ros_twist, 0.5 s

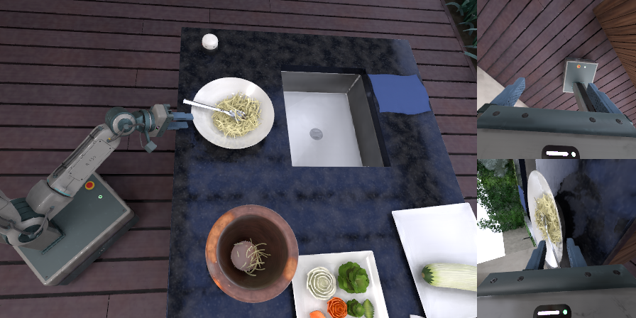R 569 -368 1007, 80 -39 -45, -41 19 -89, 36. L 450 379 1363, 0 0 -100, 0 -100 0, 110. Camera 268 -760 1840, 36 20 -91, 68 -73 11

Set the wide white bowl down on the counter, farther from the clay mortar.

right_twist: {linear: {x: -0.060, y: 0.029, z: 0.074}, angular: {x: 0.00, y: 0.00, z: 0.00}}
right_gripper: {position: 0.036}
left_twist: {linear: {x: 0.000, y: 0.000, z: 0.000}, angular: {x: 0.00, y: 0.00, z: 0.00}}
left_gripper: {position: 0.110}
